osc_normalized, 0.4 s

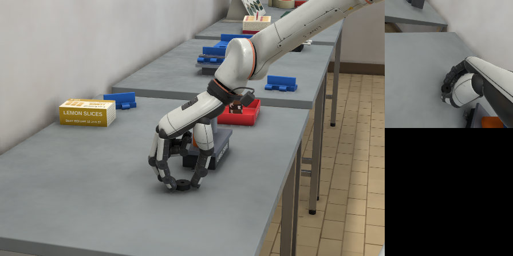R 606 112 874, 1 0 -100, 85 53 0, 29, tips 21 42 177, 34 92 179, 9 93 178, -14 57 94, -31 56 85. Base. Camera -4 1235 1404, 44 -84 -31, -89 -46 0

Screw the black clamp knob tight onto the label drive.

[-0.002, -0.001, 0.086, -0.001, 0.001, 0.014, 0.85, 0.026, 0.223, -0.091, -0.019, -0.115, -0.040, -0.006, -0.111, -0.047, 0.000, 0.000, -0.037, 0.007, 0.007, -0.032, 0.000, 0.000, 0.000]
